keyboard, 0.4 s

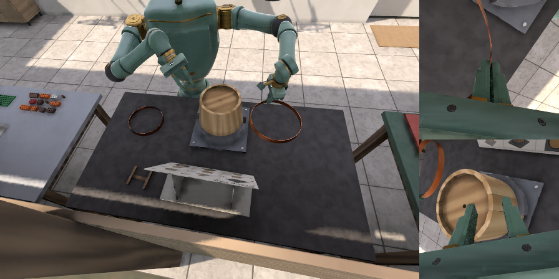R -134 611 656, 49 73 -48, -87 36 -34, 36. L 235 727 656, -10 99 12, -11 -13 99, 2. Base. Camera 943, -5 85 53, 100 6 0

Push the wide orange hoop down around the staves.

R> d8 f20 w17 k17 q16 j10 L> a27 r43 w17 k1 e11 x2
